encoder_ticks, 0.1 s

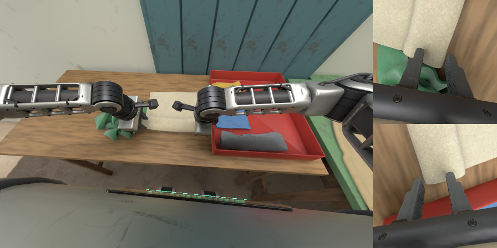R joints 72 23 -96 117 53 -85 5, 367 -22 852, 28 6 -96, 96 2 28, 32. L joints 68 61 -93 131 53 -73 -13, 362 199 851, 28 -6 -96, -96 -4 -27, 31. Torso joints 411. Base. Head 5 58. Camera 109 6 1270, 53 5 -85, 9 -100 0
2872,2311,957,3381,2652,1085,2106,32,2826,2746,993,3541,2649,1218,1901,31,411,0,0,2048,2106,2707

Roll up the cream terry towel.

2848,2296,938,3356,2616,1102,2111,32,2796,2737,977,3524,2597,1243,1908,31,411,0,0,2048,2105,2707
